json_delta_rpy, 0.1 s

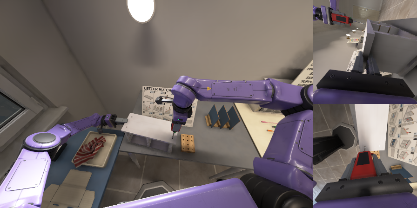R 366 -149 333, 1 1 -100, 95 -30 0, 46. L 530 119 168, -24 -97 -1, 0 1 -100, 16. Base. Head -10 48. Camera 127 -13 761, 66 -12 -74, -17 -98 0

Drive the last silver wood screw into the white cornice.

{"right": {"grip": 0.38}, "left": {"grip": 0.00}}
